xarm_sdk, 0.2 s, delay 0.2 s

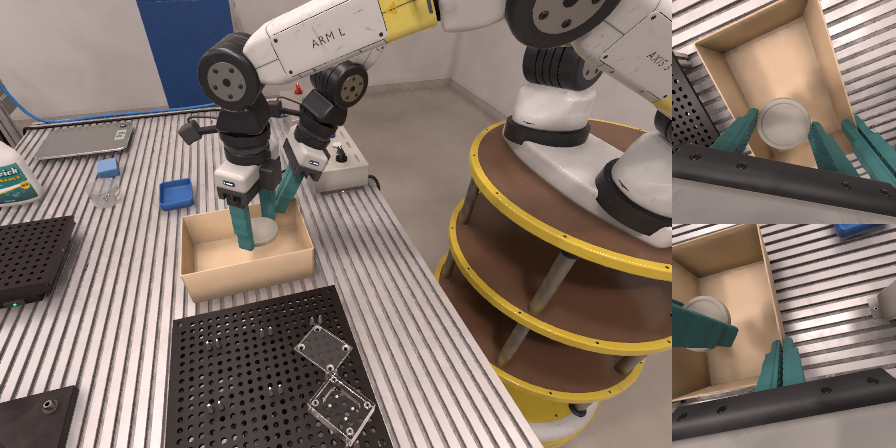R 705 -103 64, 46 3 -89, 2 -100 -3, 3. L 755 -14 93, 3 -3 -100, -57 -82 1, 69. Camera 757 460 502, -21 -72 -66, -96 28 1
right.set_servo_cartesian([704.9, -103.0, 64.0, -178.3, -27.4, 0.3])
right.set_gripper_position(20)
left.set_servo_cartesian([755.3, -13.8, 92.7, 179.7, -2.5, -34.8])
left.set_gripper_position(534)

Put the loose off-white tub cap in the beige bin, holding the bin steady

right.set_servo_cartesian([705.0, -103.0, 63.1, -178.4, -27.4, 0.3])
right.set_gripper_position(32)
left.set_servo_cartesian([771.3, -25.6, 27.6, 179.9, -3.0, -34.7])
left.set_gripper_position(505)
